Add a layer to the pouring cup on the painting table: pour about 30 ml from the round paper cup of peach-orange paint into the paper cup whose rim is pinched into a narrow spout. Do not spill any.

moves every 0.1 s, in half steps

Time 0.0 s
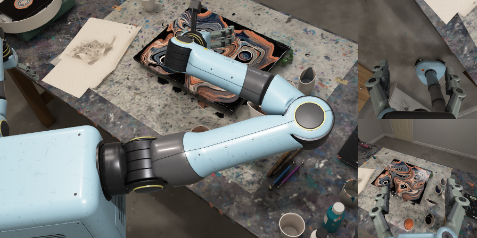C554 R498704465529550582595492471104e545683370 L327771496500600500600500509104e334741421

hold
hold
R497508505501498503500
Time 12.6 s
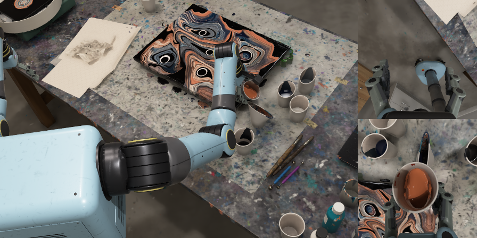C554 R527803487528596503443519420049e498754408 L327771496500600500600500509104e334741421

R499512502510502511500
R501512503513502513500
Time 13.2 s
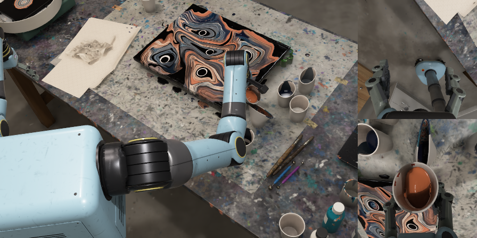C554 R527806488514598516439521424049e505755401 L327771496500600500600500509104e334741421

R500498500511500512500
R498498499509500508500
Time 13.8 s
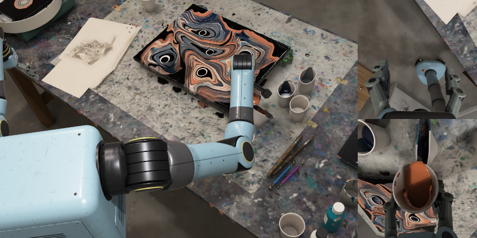C554 R527806489507597524437523426049e509755397 L327771496500600500600500509104e334741421

R501498498502500504500
R498498499503500502500
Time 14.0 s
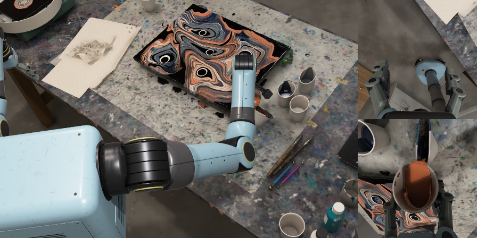C554 R527806489505597525437522426049e510754396 L327771496500600500600500509104e334741421

R498498499503500502500
hold
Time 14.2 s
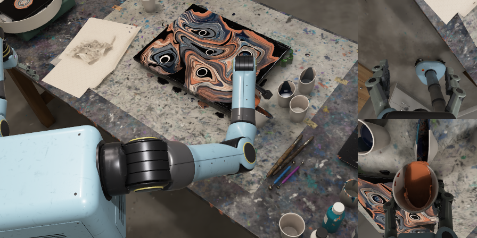C554 R527806489505596526436523426049e511754395 L327771496500600500600500509104e334741421

R500498500502500504500
hold
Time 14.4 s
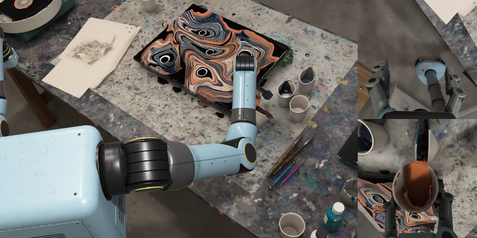C554 R527806489504596526436523426049e511754395 L327771496500600500600500509104e334741421

R501498498503500502500
R499498497503500502500
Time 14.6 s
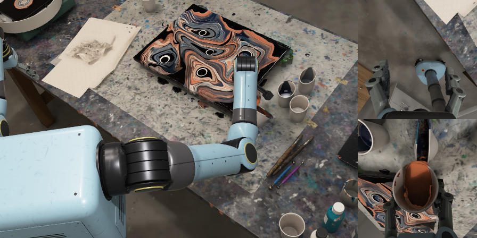C554 R527806489503596527436523427049e511754395 L327771496500600500600500509104e334741421

hold
hold
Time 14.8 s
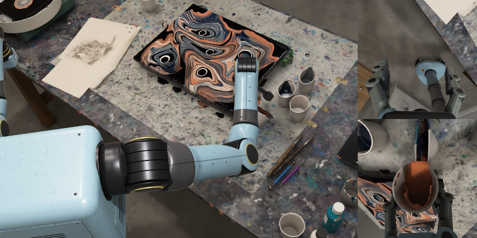C554 R527806488502596528436523427049e512754394 L327771496500600500600500509104e334741421

hold
hold
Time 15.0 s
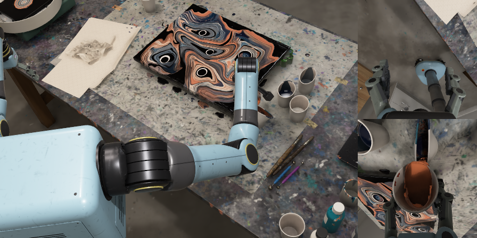C554 R527806488502596528436523427049e512754394 L327771496500600500600500509104e334741421

R500498500
hold
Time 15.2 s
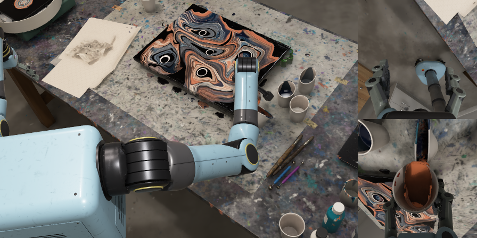C554 R527806489502596528436523427049e512754394 L327771496500600500600500509104e334741421

hold
hold
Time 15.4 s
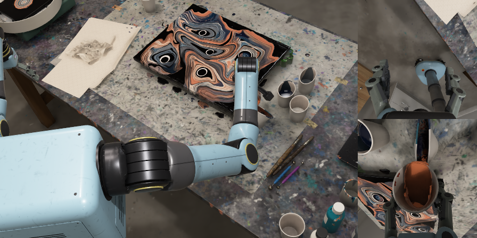C554 R527806489502596528436523427049e512754394 L327771496500600500600500509104e334741421

hold
hold
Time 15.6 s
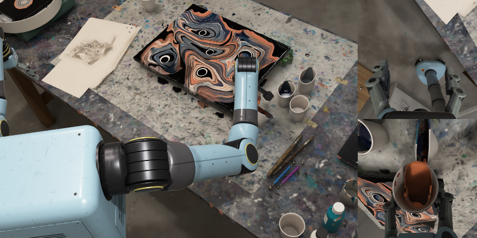C554 R527806489502596528436523427049e512754394 L327771496500600500600500509104e334741421

hold
hold
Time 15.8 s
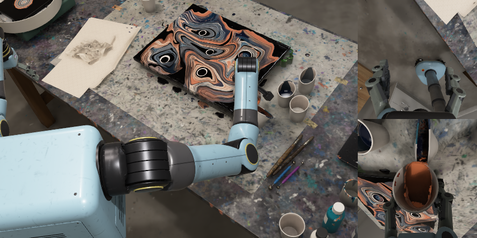C554 R527806489502596528436523427049e512754394 L327771496500600500600500509104e334741421

hold
hold
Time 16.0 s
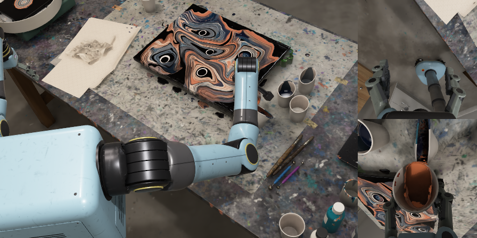C554 R527806489502596528436523427049e512754394 L327771496500600500600500509104e334741421

hold
hold
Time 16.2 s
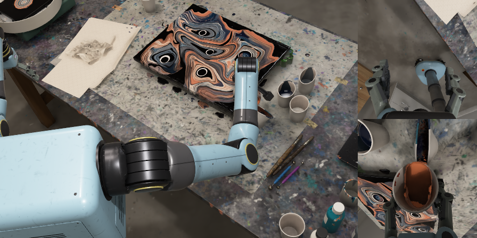C554 R527806489502596528436523427049e512754394 L327771496500600500600500509104e334741421

hold
hold
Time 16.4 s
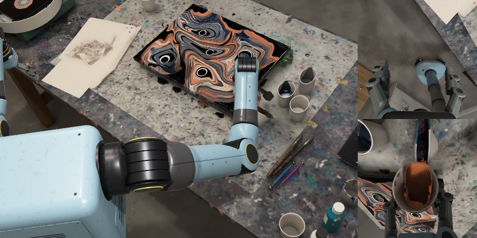C554 R527806489502596528436523427049e512754394 L327771496500600500600500509104e334741421

hold
hold
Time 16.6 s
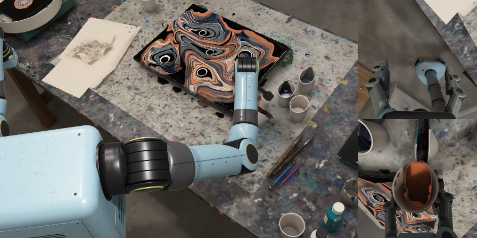C554 R527806489502596528436523427049e512754394 L327771496500600500600500509104e334741421

hold
hold
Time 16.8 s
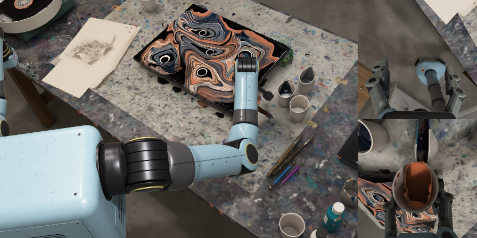C554 R527806489502596528436523427049e512754394 L327771496500600500600500509104e334741421

hold
hold
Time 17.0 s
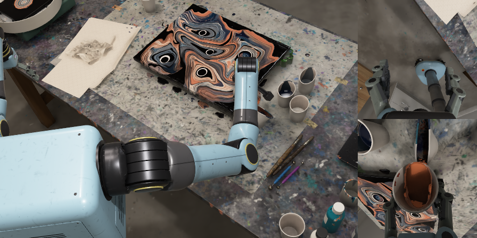C554 R527806489502596528436523427049e512754394 L327771496500600500600500509104e334741421

hold
hold
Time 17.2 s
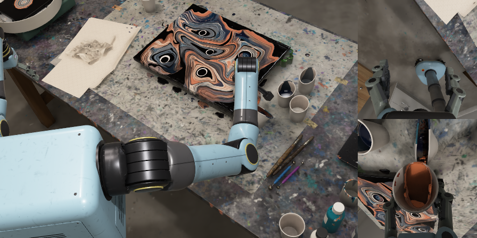C554 R527806489502596528436523427049e512754394 L327771496500600500600500509104e334741421

hold
R501500498498500499500
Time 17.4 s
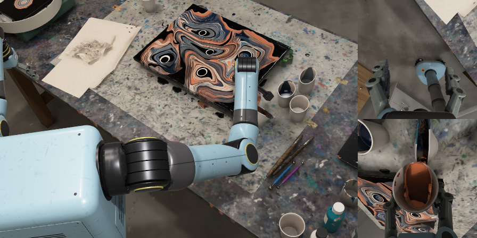C554 R527806489502596528436523427049e512754394 L327771496500600500600500509104e334741421

R501500498491500492500
R499498497481500481500
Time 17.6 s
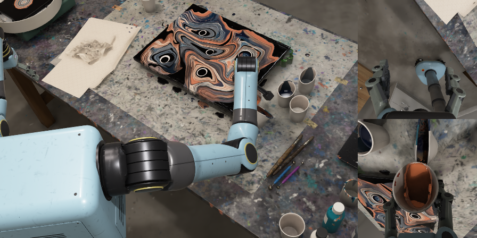C554 R527807488504597525436522426049e511754396 L327771496500600500600500509104e334741421

R500494500477498476500
R500492500476498475500
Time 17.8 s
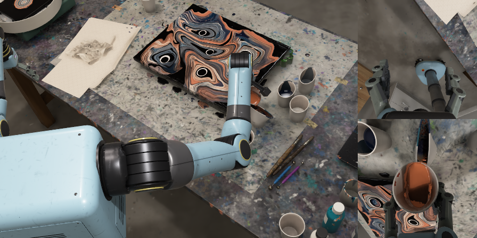C554 R527806488512598518439522424049e506755400 L327771496500600500600500509104e334741421

R501490498480500480500
R499490497485500483500
